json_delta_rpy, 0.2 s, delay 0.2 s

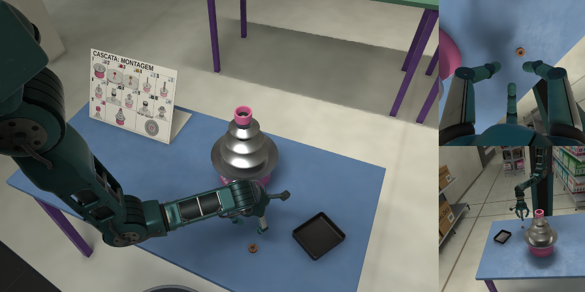R 356 -226 853, -1 0 -100, -100 4 1, 46, tips 0 -31 152, 27 16 152, -27 16 152. Camera -120 -413 1781, 57 32 -75, 42 -91 -7

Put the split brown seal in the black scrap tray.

{"arm": {"position": {"x": -4.8, "y": -2.9, "z": -19.4}, "rotation": {"roll": -0.2, "pitch": -0.1, "yaw": -1.5}}}
